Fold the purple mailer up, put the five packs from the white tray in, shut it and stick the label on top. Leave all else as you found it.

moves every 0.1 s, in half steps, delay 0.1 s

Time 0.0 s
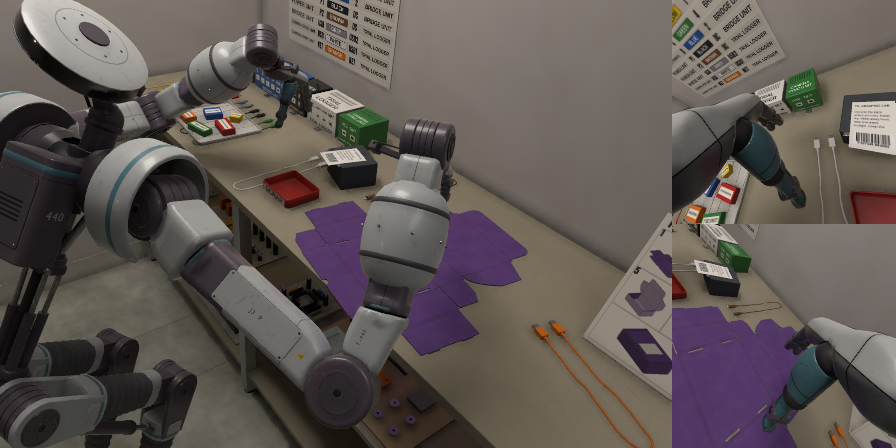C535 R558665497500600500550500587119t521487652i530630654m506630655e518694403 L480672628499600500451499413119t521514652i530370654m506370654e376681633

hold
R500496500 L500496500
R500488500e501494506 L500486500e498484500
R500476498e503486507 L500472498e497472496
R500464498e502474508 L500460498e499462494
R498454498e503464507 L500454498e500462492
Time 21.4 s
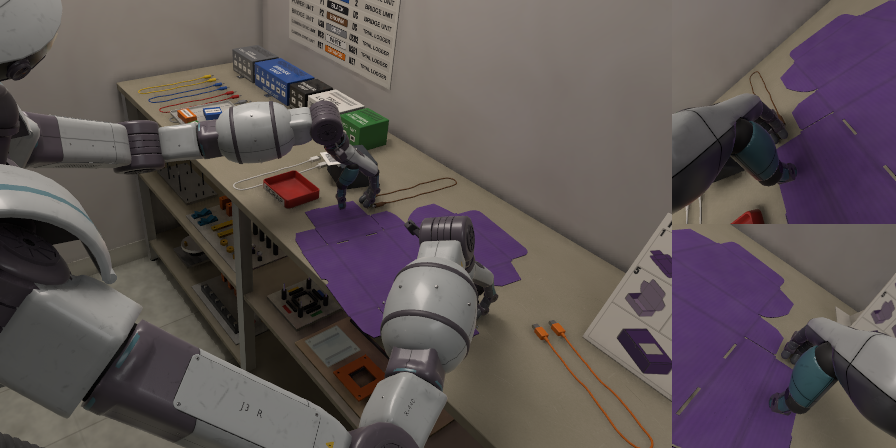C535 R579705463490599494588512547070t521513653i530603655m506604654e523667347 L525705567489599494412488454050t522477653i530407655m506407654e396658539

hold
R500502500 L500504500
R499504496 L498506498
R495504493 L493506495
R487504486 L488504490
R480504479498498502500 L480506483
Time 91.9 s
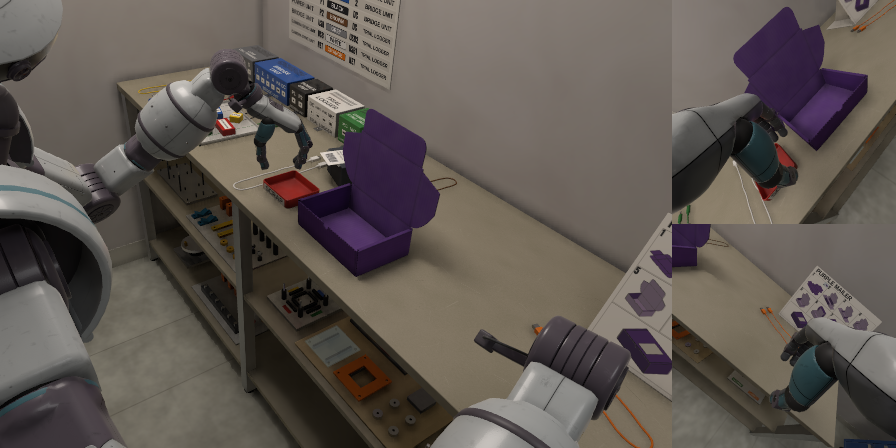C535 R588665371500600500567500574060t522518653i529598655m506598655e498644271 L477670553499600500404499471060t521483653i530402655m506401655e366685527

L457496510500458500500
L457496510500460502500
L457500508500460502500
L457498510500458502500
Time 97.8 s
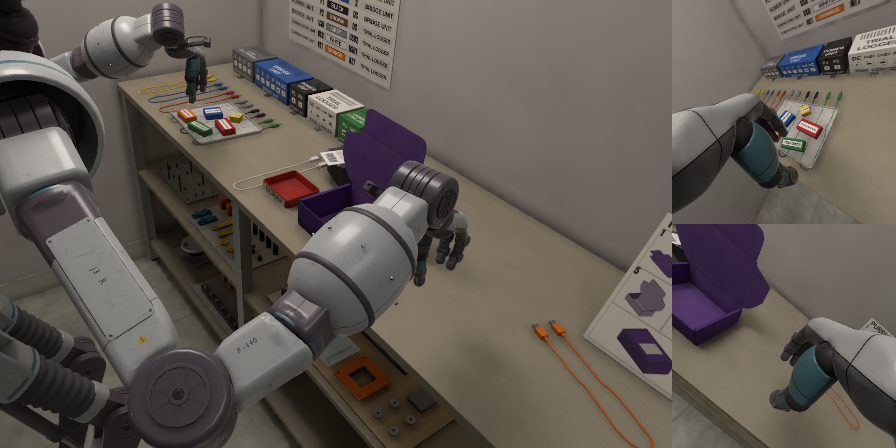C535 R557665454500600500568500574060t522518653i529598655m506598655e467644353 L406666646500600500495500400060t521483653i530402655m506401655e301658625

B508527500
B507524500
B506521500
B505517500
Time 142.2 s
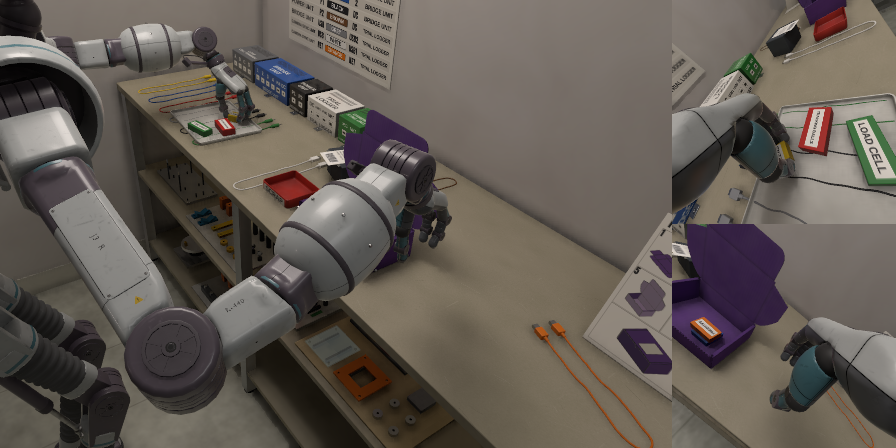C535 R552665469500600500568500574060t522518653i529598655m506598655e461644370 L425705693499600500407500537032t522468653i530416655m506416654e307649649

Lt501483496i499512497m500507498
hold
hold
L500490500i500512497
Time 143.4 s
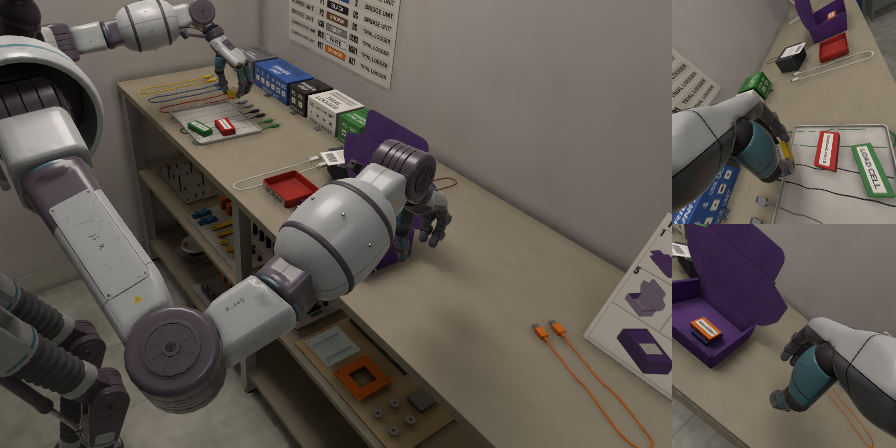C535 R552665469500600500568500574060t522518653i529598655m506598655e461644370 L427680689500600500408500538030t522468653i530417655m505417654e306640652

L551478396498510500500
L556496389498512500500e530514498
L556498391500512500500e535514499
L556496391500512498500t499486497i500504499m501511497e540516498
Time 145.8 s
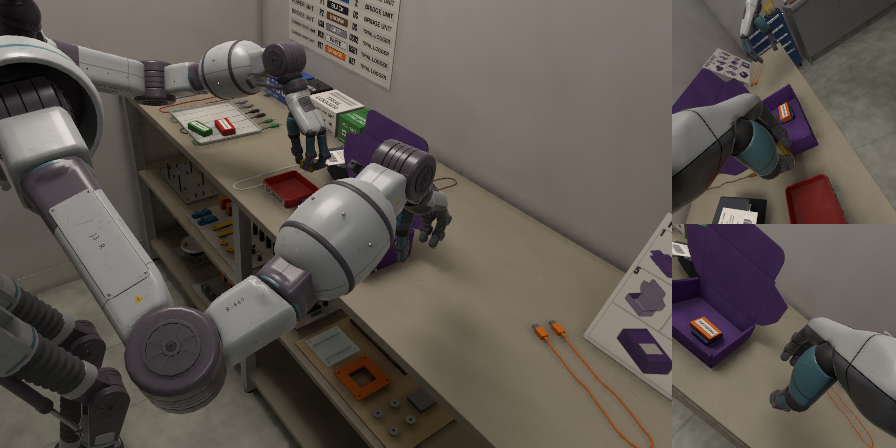C535 R552665469500600500568500574060t522518653i529598655m506598655e461644370 L493674560499600501435499576018t523462653i530429652m506417656e384656628

L551514405500510500500
L548520411500508498500e561500445
L542528423500508498500
L525532452
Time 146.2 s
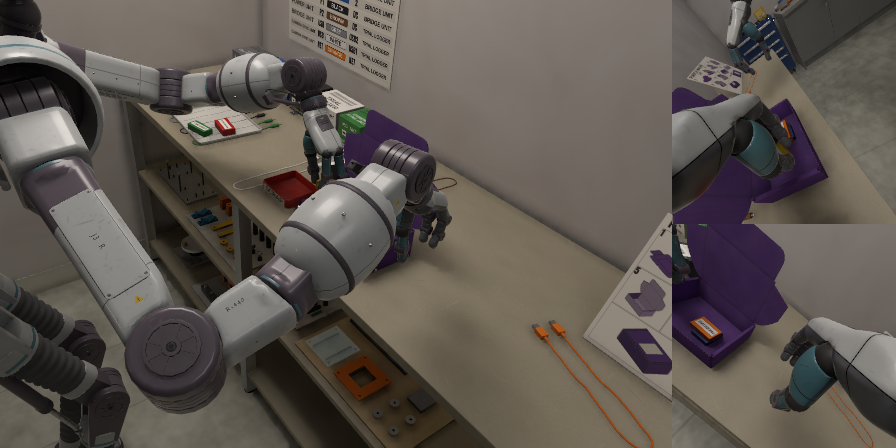C535 R552666469500600500568500574060t522518653i529598655m506598655e461644370 L504677541499600501440499580019t523462653i530429652m505416656e399656616

L510530480t496485495
L500522498
L498508500
hold
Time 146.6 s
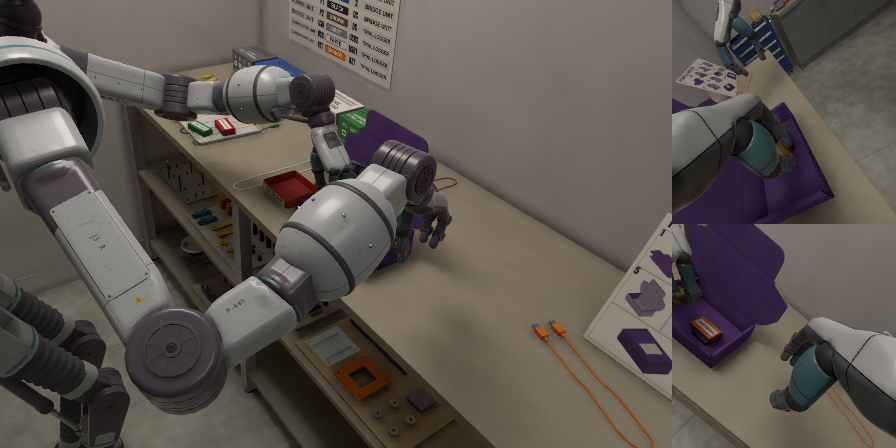C535 R552666469500600500568500574060t522518653i529598655m506598655e461644370 L507683534499600501441499581020t522462653i530429652m505415656e402658611

hold
hold
L500512500i500499501
L500526502
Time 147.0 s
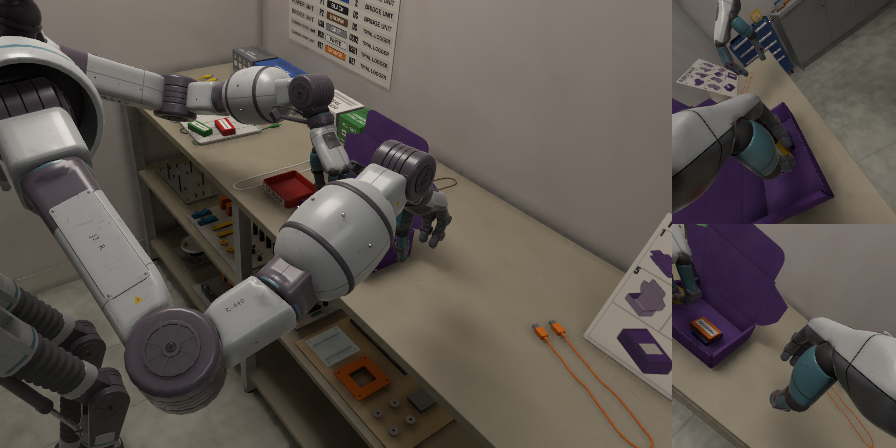C535 R552666469500600500568500574060t522518653i529598655m506598655e461644370 L507683534500600500441499581020t522462653i530429652m505415656e402658611

L500550502t496486496i500505498
L500566500
L500578500
L500574500t497485496i500501500m502517494
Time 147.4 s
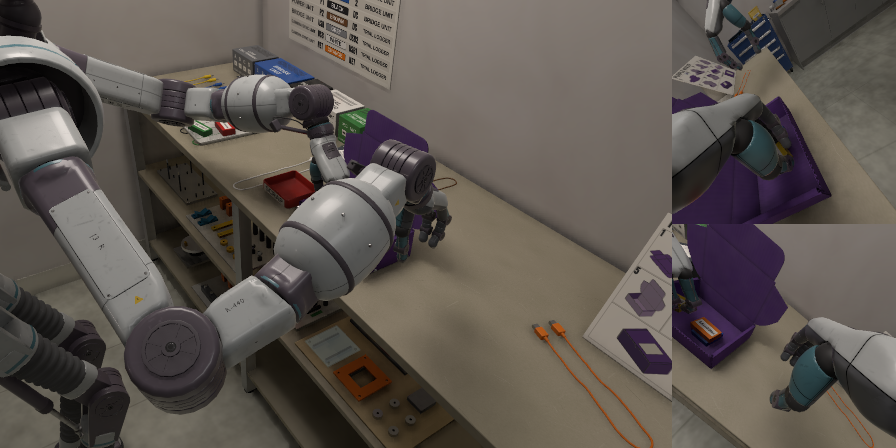C535 R552665469500600500568500574060t522518653i529598655m506598655e461644370 L507691534499600500442499581019t521463653i530431652m505416656e400662610

L500558500
L500538500t497484495m502515494
L500526500
L502512500
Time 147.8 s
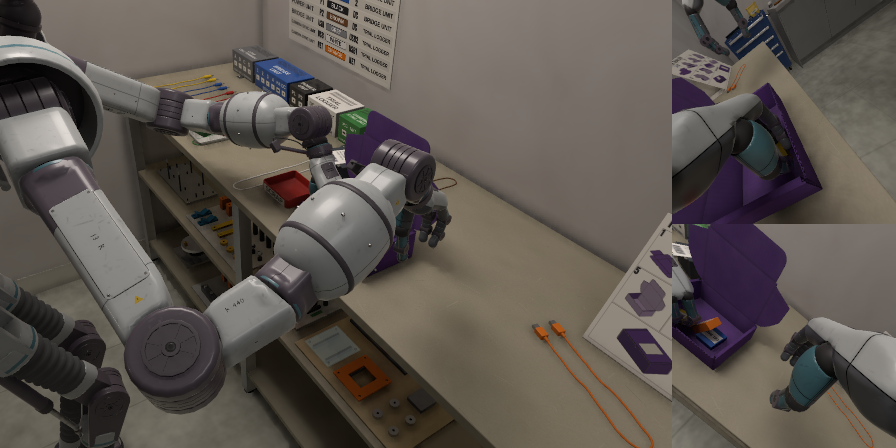C535 R552665469500600500568500574060t522518653i529598655m506598655e461644370 L507703534499600500441500581019t521464653i530432652m506416656e397668608

L500506500
L500502500
hold
hold
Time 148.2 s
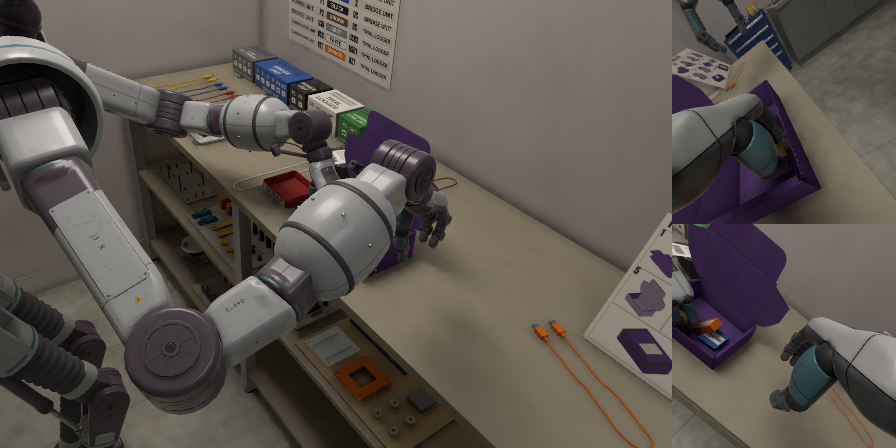C535 R552665469500600500568500574060t522518653i529598655m506598655e461644370 L507705534500600500441499581019t520464653i530432652m506416655e397668608

Lt499492498m500508497
Lt501500500m500501500
Lt500501500i500499500m500499500
hold
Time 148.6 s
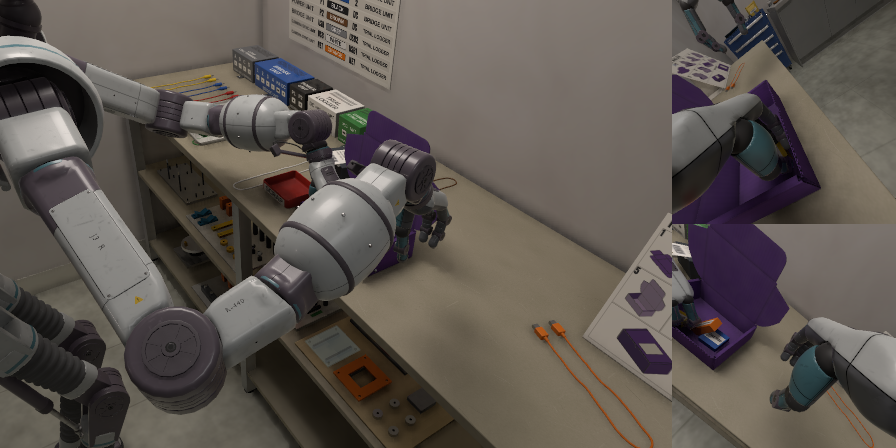C535 R552665469500600500568500574060t522518653i529598655m506598655e461644370 L507705534500600500441500581021t521465653i530432652m506415655e397668608

Lt499500500i500498500m500499500
Lt500501500i500498501m500499500
Lt500505500i500493501m500495500
Lt500506499i500485502m500495499
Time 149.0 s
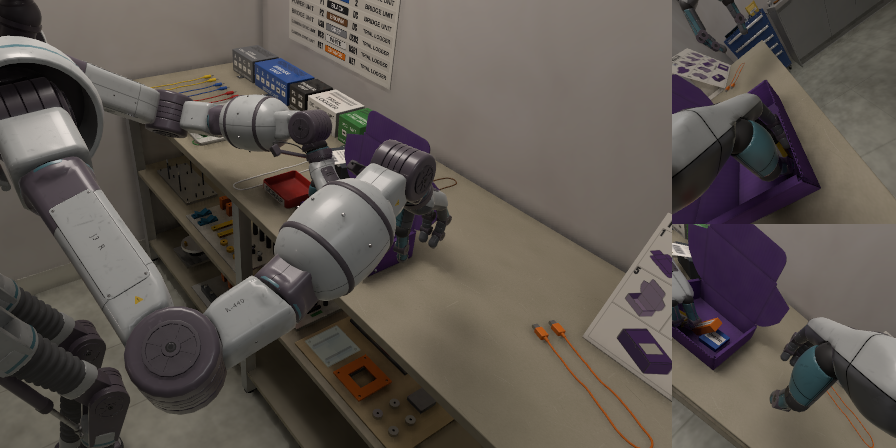C535 R552665469500600500568500574060t522518653i529598655m506598655e461644370 L507705534500600500441499581024t520467653i530431652m506414656e397668608

Lt501504500
Lt501501500i500490502m500498499
L500496500m500499499
L500488500t500499500
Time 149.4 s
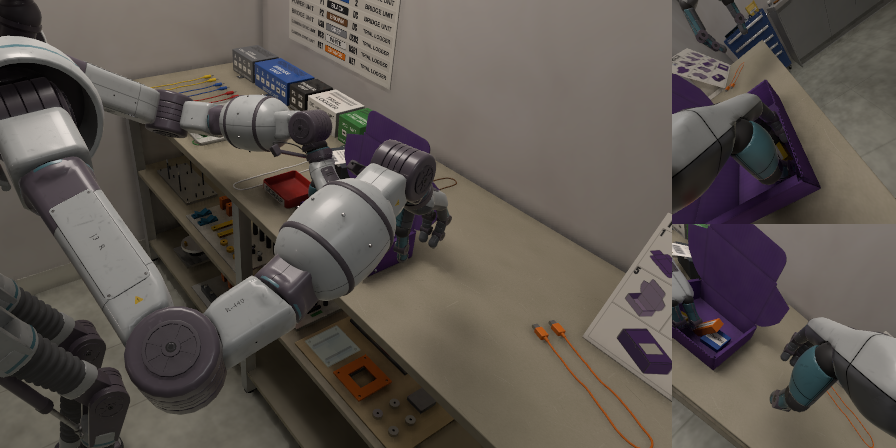C535 R552665469500600500568500574060t522518653i529598655m506598655e461644370 L507705534500600500441499581038t521472653i530416654m506410655e397668608

L500464500m500501500
L500430500e515466513
L499402504m500502501e518452521
L494390511m500503500
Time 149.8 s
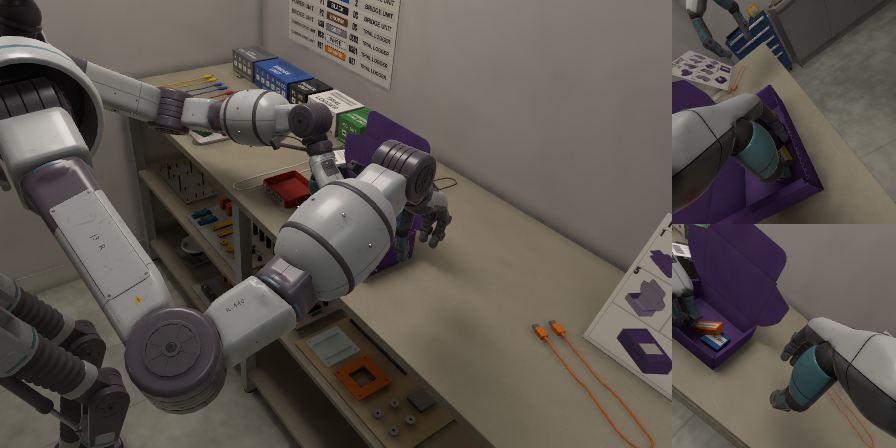C535 R552665469500600500568500574060t522518653i529598655m506598655e461644370 L507698534500600500441499581038t521471653i530414655m506410654e398665609

L480404534500496500500m500503500
L464426566498492500500
L449456593498490502500
L441472607500488502500m500501500
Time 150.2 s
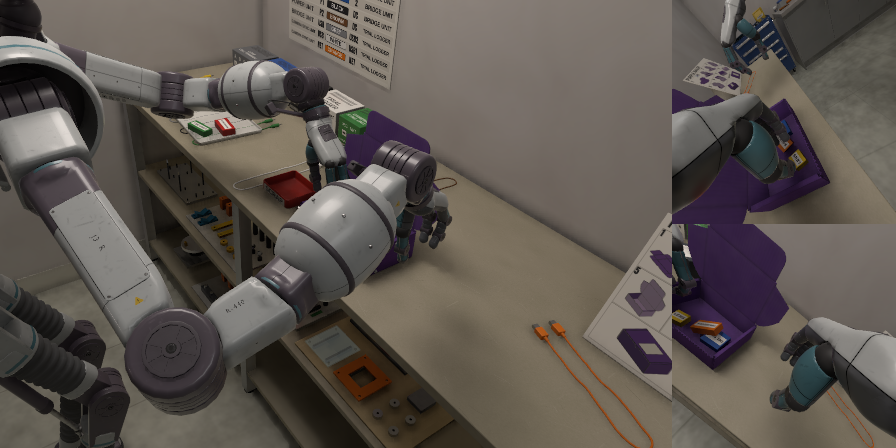C535 R552666469500600500568500574060t522518653i529598655m506598655e461644370 L504679541500600500439500580037t521471653i530414655m506413654e397657617

L440480609500486502500
L439486608500482502500e411492566
L437492606498478502500e406492563
L437494606500472500500
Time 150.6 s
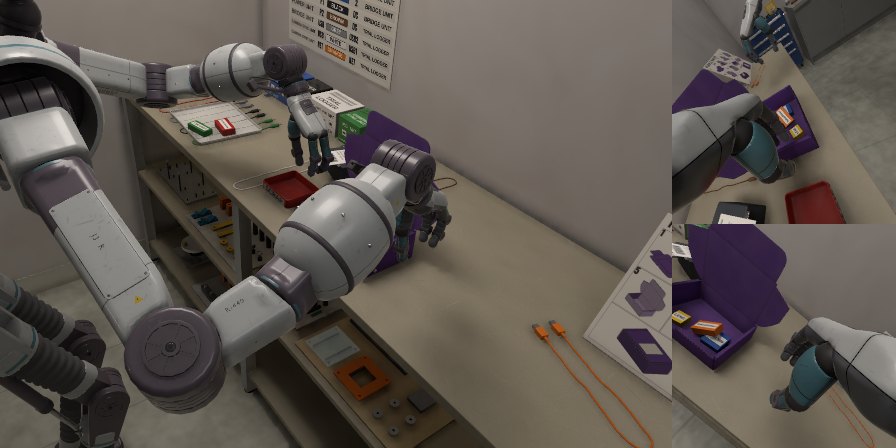C535 R552665469500600500568500574060t522518653i529598655m506598655e461644370 L492674562500600500432500573036t521471653i530414655m506414654e381656630

L435498606500468500500
L435498606500466502500
L433502605500466502500
L435502604500466502500
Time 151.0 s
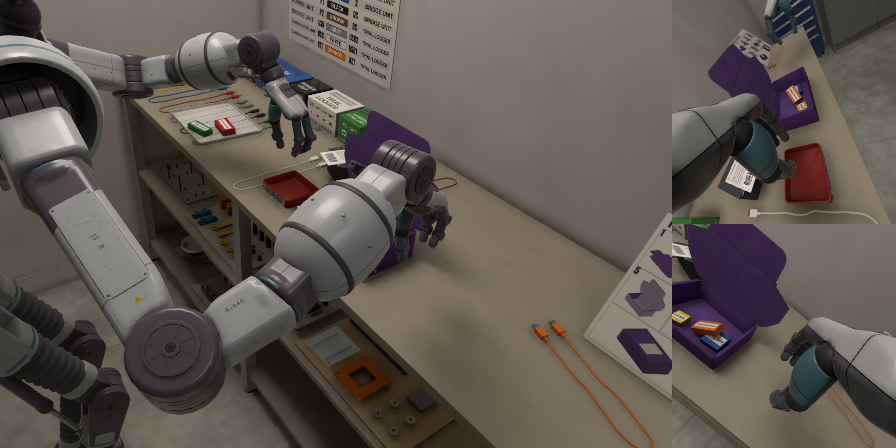C535 R552665469500600500568500574060t522518653i529598655m506598655e461644370 L478673583500600500418500557036t521471653i530414655m506414654e360656640

L435502604500466502500
L435500604500466500500
L435500604500466500500e395476526
L435500604500466500500e396472522
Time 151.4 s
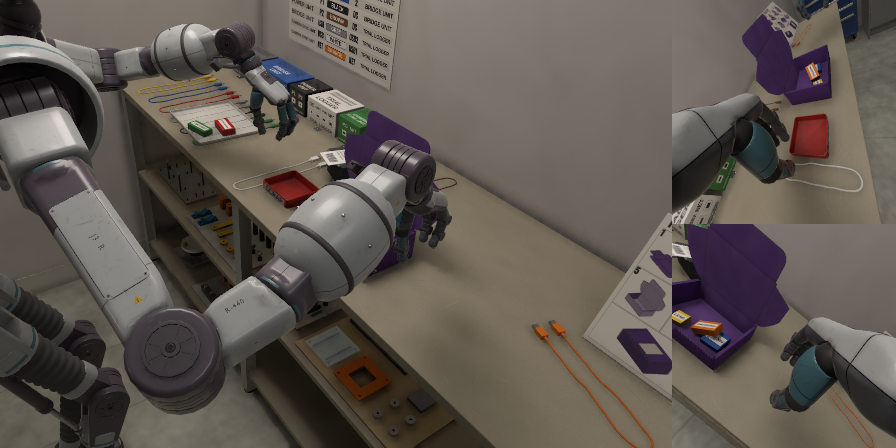C535 R552665469500600500568500574060t522518653i529598655m506598655e461644370 L465673604500600500407500536036t521471653i530414655m506414654e339654647

L435500604500466502500e401470517
L434502602500464502500e405472512
L435502604500464502500
L435502604500466500500
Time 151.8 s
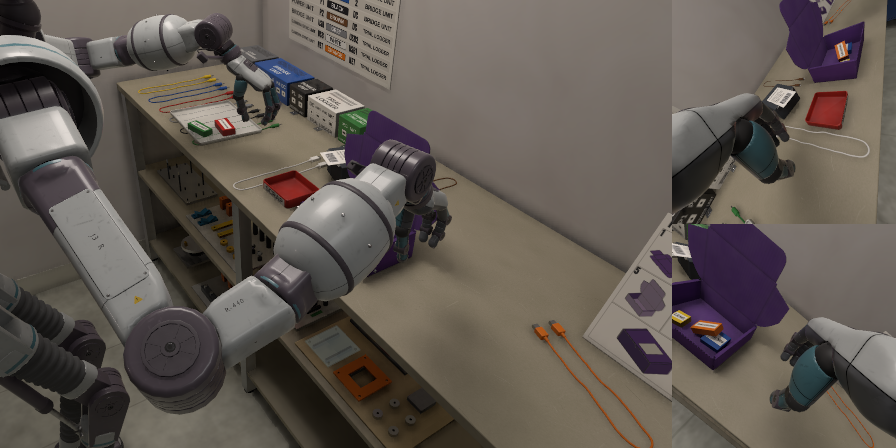C535 R552665469500600500568500574060t522518653i529598655m506598655e461644370 L452673625500600500401500512036t521471653i530414655m506414654e319648650

L435500604500466500500
L433500605500466500500
L435500604502466502500
L435500604502464502500e428456498
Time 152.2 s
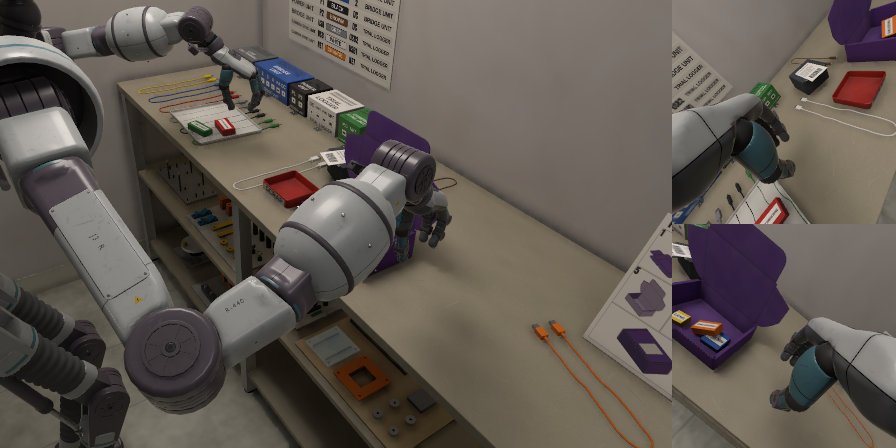C535 R552665469500600500568500574060t522518653i529598655m506598655e461644370 L438673645500600499401500488036t521471653i530414655m506414654e301642651

L436506602500466500500
L436516602500466500500
L444540588500470500500
L454568570502476502500
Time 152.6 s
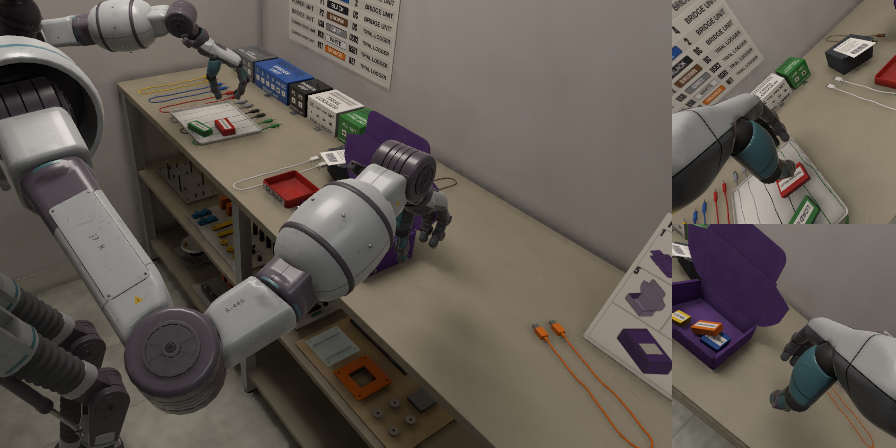C535 R552665469500600500568500574060t522518653i529598655m506598655e461644370 L425674666500600499406500465036t521471653i530414655m506414654e287634650

L472582544502486502500
L486576521502492500500
L497552505i500499500
L500526500
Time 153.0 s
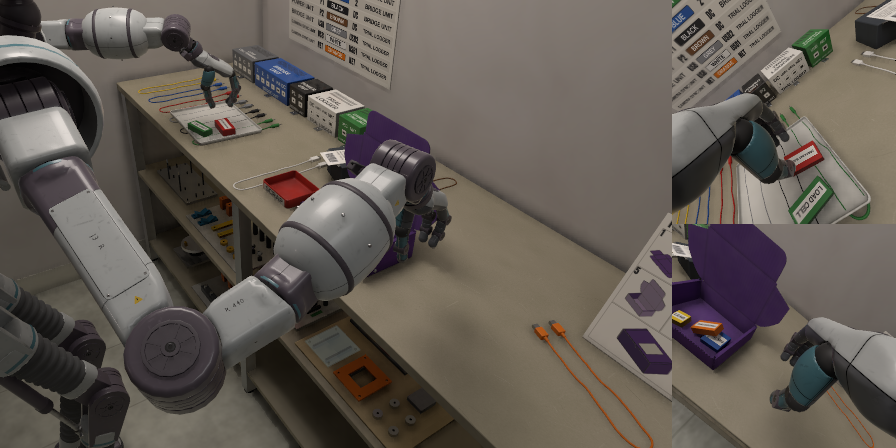C535 R552665469500600500568500574060t522518653i529598655m506598655e461644370 L418688677500600499411499454036t521471653i530414655m506414654e282634648

hold
hold
L503522493t500502500i500498500m500498500
L504546489t500505500i500495500m500494500
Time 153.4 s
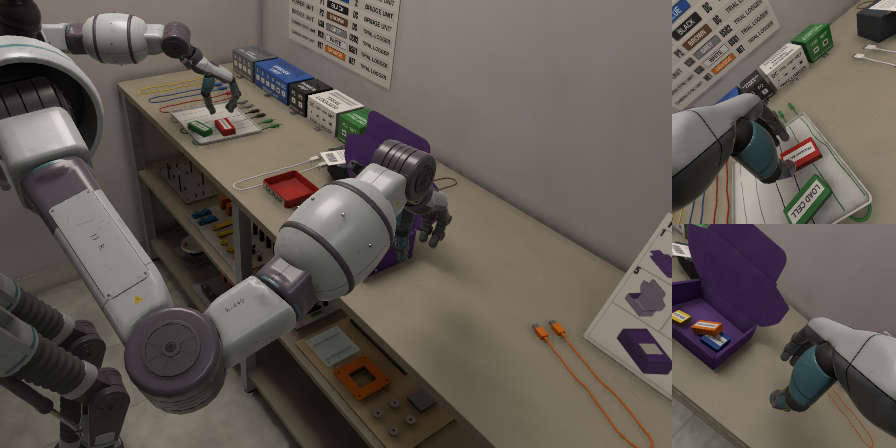C535 R552665469500600500568500574060t522518653i529598655m506598655e461644370 L418692677500600500412500453037t521471653i530414655m506414654e281635647

L504558487t500508500i500492500m500491500
L503550493t500508500i500492500m500492500e504512497
L502542498
L500534500
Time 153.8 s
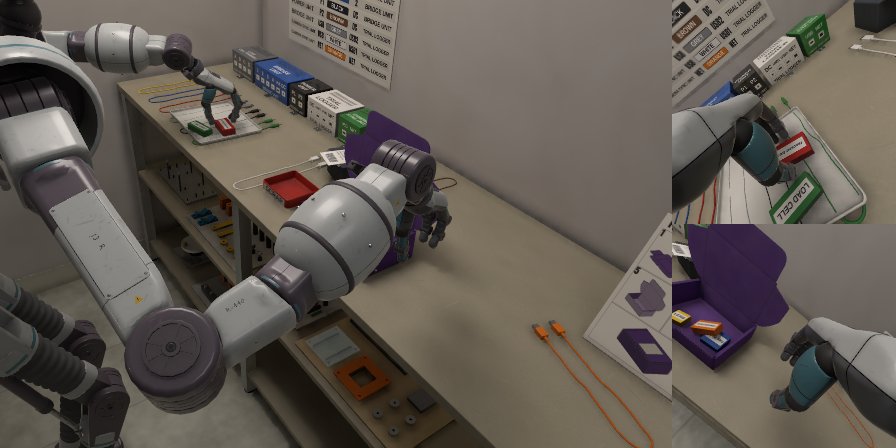C535 R552665469500600500568500574060t522518653i529598655m506598655e461644370 L419701675500600500412500453051t521478653i530406655m506406654e282638646

L500520500
hold
hold
hold
